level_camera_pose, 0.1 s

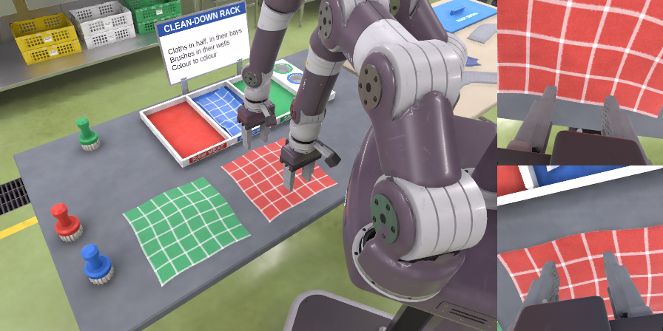R 24 699 820, 0 100 0, 83 0 56, 50. L 132 698 661, 0 100 0, 83 0 56, 50. Base. Camera 758, 0 70 72, 100 -1 0
R506675455500600500583500556050 L533675415500600500583500556050 B500500500

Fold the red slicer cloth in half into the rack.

B492506500
